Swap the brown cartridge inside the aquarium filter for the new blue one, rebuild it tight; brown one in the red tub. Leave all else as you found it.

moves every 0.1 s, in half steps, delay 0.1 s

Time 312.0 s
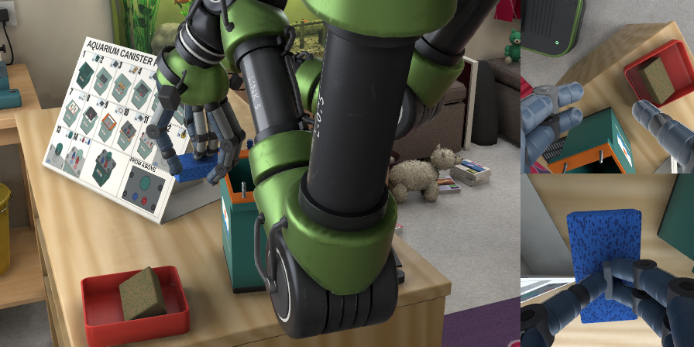C524 R477627569502600501542500409001t500492645i512510646m488509647e547583496 L478595470500600500407500538040t500530646i512472646m488472647e513591397

R627490565503518496500
R627492561503520496500
R628494554503522496500
R630494553504522498500
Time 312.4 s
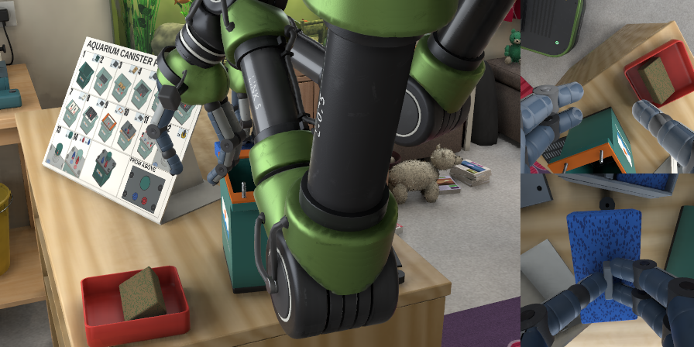C524 R495625579503600501533500406001t500492645i512510646m488509647e554585497 L478595470500600500407500538040t500530646i512472646m488472647e513591397

R627496552504522498500
R619494549504522498500
R608496544504522498500i500482491
R593496537504520498500
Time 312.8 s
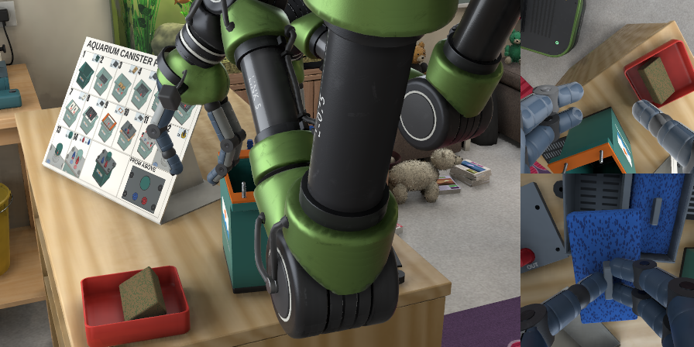C524 R517625588504600503520502402001t500492644i512510646m488509647e562587497 L478595470500600500407500538040t500530646i512472646m488472647e513591397

R576498532502518499500
R552508521502512499500
R529516510
R512516503
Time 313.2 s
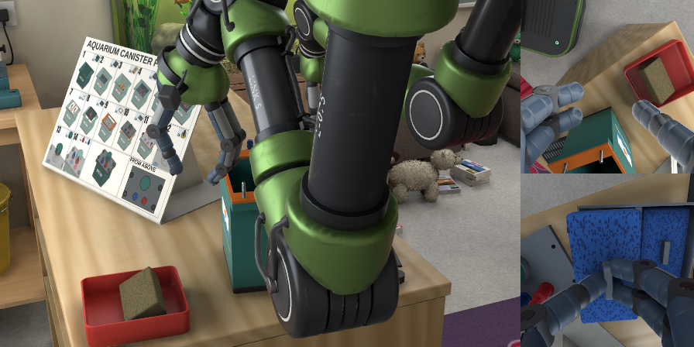C524 R526626592504600503512503401001t500492645i512510646m488509647e565587498 L478595470500600500407500538040t500530646i512472646m488472647e513591397

hold
hold
hold
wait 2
R500498496
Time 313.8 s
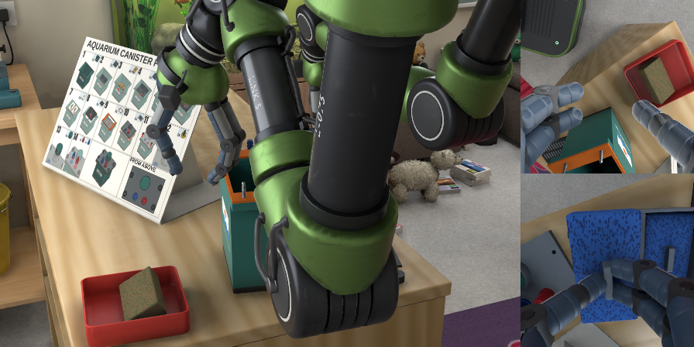C524 R527628593505600503512503401001t500492645i512510646m488509647e565587497 L478595470499600500407500538040t500530646i512472646m488472647e513591397

hold
Rt500519490
R500496496
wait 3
R496510497499502498500
R492520497
R492526497
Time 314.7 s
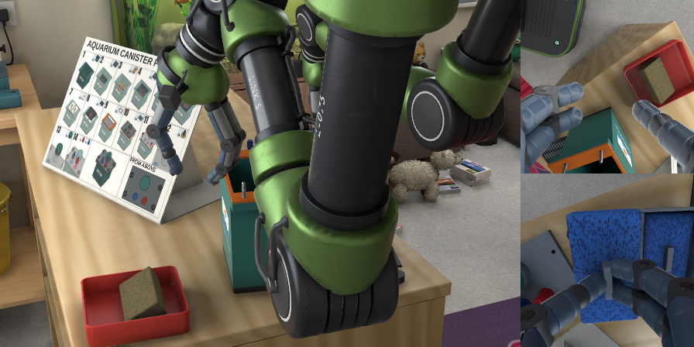C524 R527628592505600503512502401001t500492645i512510646m488509647e565587497 L478595470499600500407500538040t500530646i512472646m488472647e513591397

R496524495
R497518495
R498512492500500500500
R494508487
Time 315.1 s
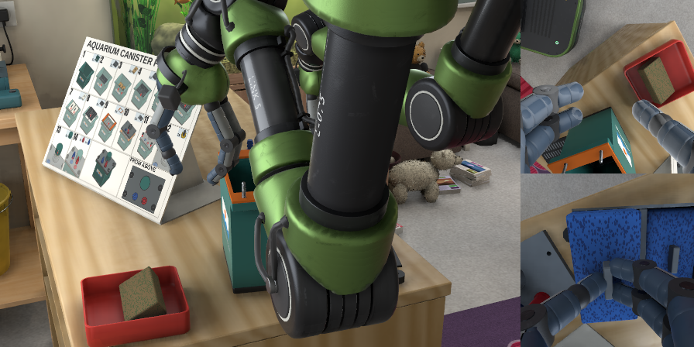C524 R526632592506600503511502401001t500492645i512510646m488509647e565588497 L478595470500600500407500538040t500530646i512472646m488472647e513591397

R490504485
R492506488497500504500
R497506493494500505500
R504510498491500509500
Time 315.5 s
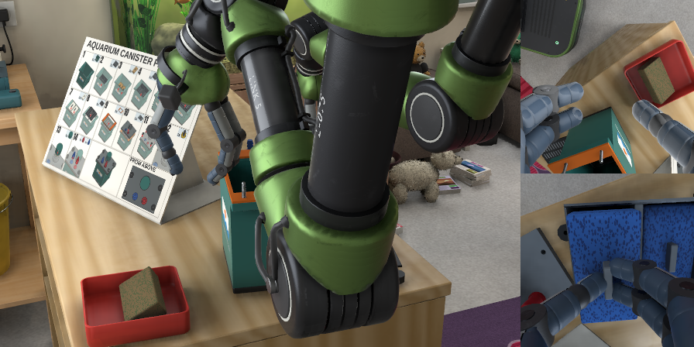C524 R524633591505600502511501401001t500492645i512510646m488509647e565588497 L478595470499600500407500538040t500530646i512472646m488472647e513591397

R504512500489500510500
R506518504491500509500
R506522504492500506500
R504528505
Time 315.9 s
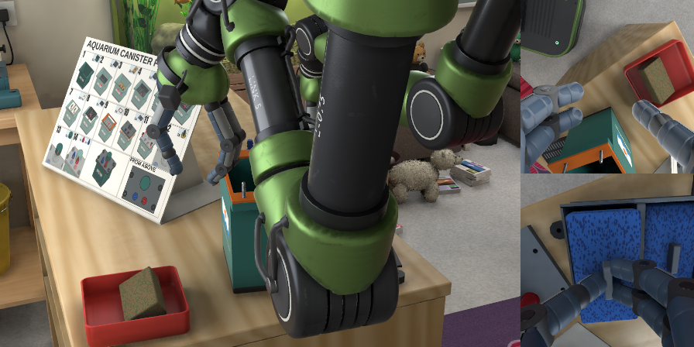C524 R525636591500600496511496401001t500492645i512510646m488509647e565587498 L478595470499600500407500538040t500530646i512472646m488472647e513591397

R504532503
R503532501
R504528498
R504518498
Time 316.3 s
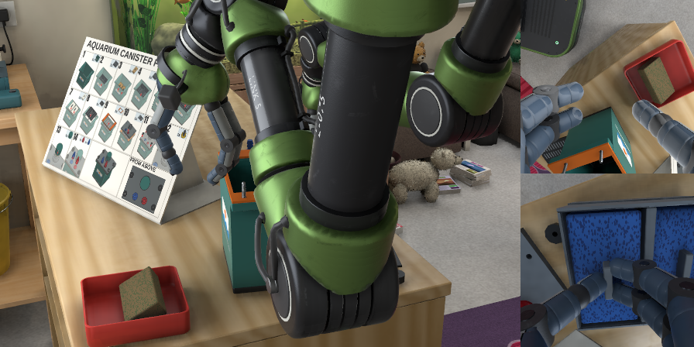C524 R525641592499600495511495401001t500492645i512510646m488509647e565587499 L478595470500600500407500538040t500530646i512472646m488472647e513591397

hold
hold
hold
hold
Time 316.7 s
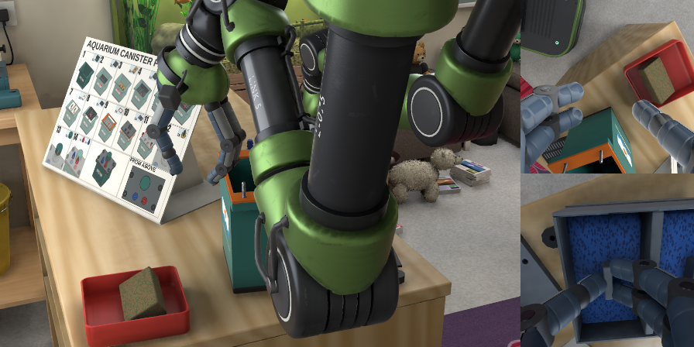C524 R526643592499600495511495401001t500492645i512510646m488509647e566587499 L478595470499600500407500538040t500530646i512472646m488472647e513591397

Rt500510496i500490496m500489496
Rt500501500i500499500m500499500
Rt500498500i500502500m500501500
Rt500498500i500503500m500503500
Rt500497499i500503499m500503499
